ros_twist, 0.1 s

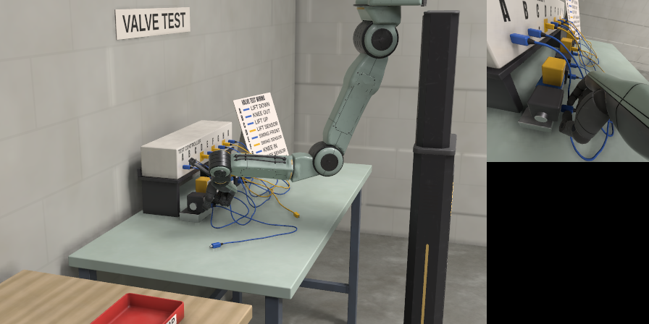R 614 78 47, 43 -8 -90, -19 -98 -1, 5, tips 22 39 129, 24 73 130, 8 53 84, -14 50 75. Base. Camera -183 2071 748, 31 -92 -24, -95 -32 -1

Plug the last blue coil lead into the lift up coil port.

twist: {linear: {x: -0.021, y: 0.004, z: 0.024}, angular: {x: 0.00, y: 0.00, z: 0.00}}
gripper: {position: 0.012}
thumb: {thumb_x: -0.004, thumb_y: 0.006, thumb_z: -0.010}
index: {index_x: 0.000, index_y: 0.000, index_z: 0.000}
middle: {middle_x: 0.000, middle_y: 0.008, middle_z: 0.019}
ring: {ring_x: 0.000, ring_y: 0.000, ring_z: 0.000}
cmd_vel: {linear: {x: 0.000, y: 0.000}, angular: {z: 0.00}}
